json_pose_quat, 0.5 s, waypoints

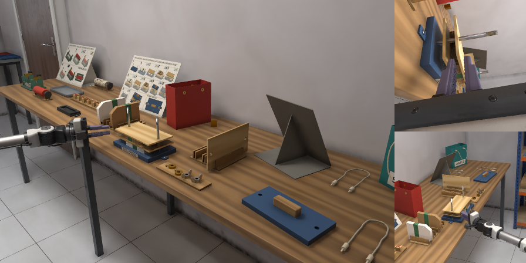R 761 -19 73, 71 -70 0, 4 4 100, 14. Base. Camera -130 -950 550, 81 46 -37, 49 -87 -1
{"arm": {"position": [0.761, -0.019, 0.073], "rotation": [0.658, 0.646, 0.291, 0.255], "gripper": 0.014}, "base": [0.000, 0.000, 0.000]}

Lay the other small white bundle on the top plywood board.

{"arm": {"position": [0.769, -0.003, 0.088], "rotation": [0.621, 0.533, 0.533, 0.216], "gripper": 0.037}, "base": [0.001, 0.000, 0.000]}
